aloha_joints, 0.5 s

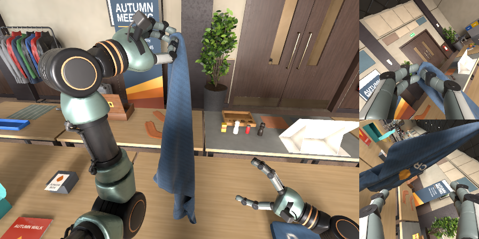R joints -5 34 110 116 -45 -55, 520 -177 1244, 56 83 4, 28 -24 93, 125, tips 0 -71 145, 12 71 146, -12 71 146. L joints 56 -13 124 24 -86 40, 579 71 1655, 83 -55 12, -33 -65 -69, 0, tips 0 8 144, 12 -8 145, -12 -5 145. Torso joints 916. Base. Head 6 32. Camera 144 8 1700, 85 8 -53, 10 -100 0
[0.975, -0.220, 2.161, 0.413, -1.500, 0.694, 0.00, 0.000, 0.008, 0.144, 0.012, -0.008, 0.145, -0.012, -0.005, 0.145, -0.094, 0.589, 1.928, 2.026, -0.786, -0.955, 0.99, 0.000, -0.071, 0.145, 0.012, 0.071, 0.146, -0.012, 0.071, 0.146, 0.916, 0.000, 0.000, 0.000, 0.099, 0.551]

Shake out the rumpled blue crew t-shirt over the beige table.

[0.983, -0.234, 2.144, 0.433, -1.525, 0.312, 0.00, 0.000, -0.014, 0.131, 0.012, 0.009, 0.136, -0.012, 0.010, 0.137, -0.060, 0.671, 2.039, 2.005, -0.665, -0.615, 0.97, 0.000, -0.070, 0.145, 0.012, 0.069, 0.146, -0.012, 0.069, 0.146, 0.916, 0.000, 0.000, 0.000, 0.099, 0.551]
